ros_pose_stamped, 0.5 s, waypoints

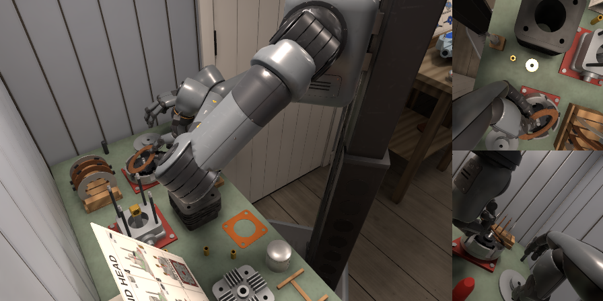R 505 -8 89, 39 31 -87, 68 54 50, 64, tips 17 6 124, 27 86 125, 6 87 125, -13 40 67. L 466 130 93, 85 25 -47, 46 9 88, 0, tips 17 -39 123, 24 -55 125, 6 -54 124, -14 -43 56. Base. Camera 69 783 743, 20 -72 -66, -97 -25 -2
right_pose: {position: {x: 0.5049, y: -0.0084, z: 0.0887}, orientation: {x: 0.419, y: 0.871, z: 0.232, w: 0.110}}
right_gripper: {position: 0.0637}
right_thumb: {thumb_x: 0.0174, thumb_y: 0.0063, thumb_z: 0.1236}
right_index: {index_x: 0.0272, index_y: 0.0864, index_z: 0.1247}
right_middle: {middle_x: 0.0056, middle_y: 0.0867, middle_z: 0.1247}
right_ring: {ring_x: -0.0131, ring_y: 0.0400, ring_z: 0.0666}
left_pose: {position: {x: 0.4663, y: 0.1296, z: 0.0926}, orientation: {x: 0.530, y: 0.674, z: 0.418, w: 0.300}}
left_gripper: {position: 0.0000}
left_thumb: {thumb_x: 0.0171, thumb_y: -0.0388, thumb_z: 0.1233}
left_index: {index_x: 0.0242, index_y: -0.0550, index_z: 0.1246}
left_middle: {middle_x: 0.0056, middle_y: -0.0541, middle_z: 0.1239}
left_ring: {ring_x: -0.0136, ring_y: -0.0432, ring_z: 0.0559}
base: {forward: 0.0000, left: 0.0000, turn_left: 0.000}

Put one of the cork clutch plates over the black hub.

right_pose: {position: {x: 0.5048, y: -0.0084, z: 0.0887}, orientation: {x: 0.419, y: 0.871, z: 0.232, w: 0.110}}
right_gripper: {position: 0.0638}
right_thumb: {thumb_x: 0.0173, thumb_y: 0.0058, thumb_z: 0.1236}
right_index: {index_x: 0.0269, index_y: 0.0865, index_z: 0.1247}
right_ring: {ring_x: -0.0133, ring_y: 0.0406, ring_z: 0.0659}
left_pose: {position: {x: 0.4661, y: 0.1287, z: 0.0841}, orientation: {x: 0.524, y: 0.673, z: 0.425, w: 0.304}}
left_thumb: {thumb_x: 0.0179, thumb_y: -0.0512, thumb_z: 0.1191}
left_index: {index_x: 0.0242, index_y: -0.0491, index_z: 0.1225}
left_middle: {middle_x: 0.0056, middle_y: -0.0492, middle_z: 0.1211}
left_ring: {ring_x: -0.0134, ring_y: -0.0433, ring_z: 0.0559}
